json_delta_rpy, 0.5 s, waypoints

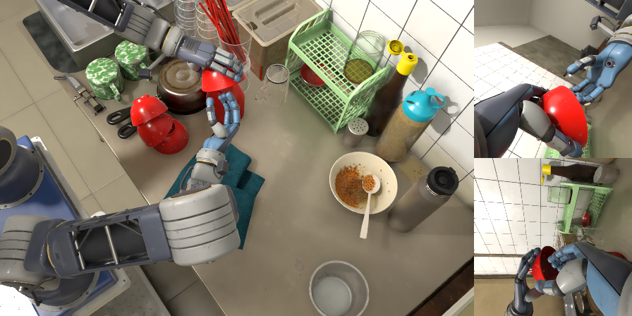R 670 -53 270, 26 75 61, 90 4 -43, 37, tips 13 15 104, 17 64 105, 3 64 105, -11 65 102. L 710 -4 269, 43 -42 -80, -34 74 -58, 81, tips 13 15 101, 18 -90 104, 3 -88 105, -10 -84 102. Camera 376 -510 1090, 26 35 -90, 81 -59 1

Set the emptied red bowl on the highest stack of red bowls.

{"right": {"position": {"x": -12.5, "y": -97.1, "z": -13.3}, "rotation": {"roll": 0.0, "pitch": -0.1, "yaw": 0.0}, "thumb": {"thumb_x": -0.1, "thumb_y": -0.7, "thumb_z": 0.2}, "index": {"index_x": 0.0, "index_y": 0.1, "index_z": 0.0}, "middle": {"middle_x": -0.3, "middle_y": -0.5, "middle_z": 0.0}, "ring": {"ring_x": 0.0, "ring_y": 0.1, "ring_z": 0.0}}, "left": {"position": {"x": 7.0, "y": 4.9, "z": -58.9}, "rotation": {"roll": 18.5, "pitch": -2.8, "yaw": 2.6}, "grip": 0.95, "thumb": {"thumb_x": -1.7, "thumb_y": -14.9, "thumb_z": 3.0}, "index": {"index_x": -0.4, "index_y": 15.1, "index_z": 3.9}, "middle": {"middle_x": 1.0, "middle_y": 8.0, "middle_z": 1.0}, "ring": {"ring_x": 0.1, "ring_y": 0.7, "ring_z": 0.2}}}
